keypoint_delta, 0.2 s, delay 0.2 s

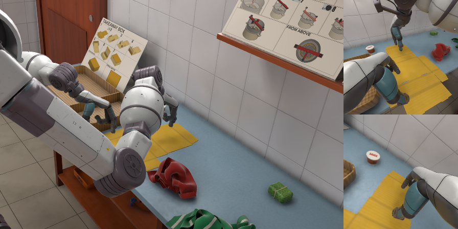R 27 822 1331, -9 99 -8, 81 12 57, 49, tips 22 10 153, 21 105 155, 8 54 93. L -209 825 1259, 17 89 -43, -87 -6 -48, 50, tips 22 -10 153, 22 -106 155, 8 -54 93. Base. Camera 893, 4 50 86, 100 -8 0

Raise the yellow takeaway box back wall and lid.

R501547497504501506497499500t500500500i500500500m500500500 L500544500504500502496500498t500500500i500500501m500500500 B500500500
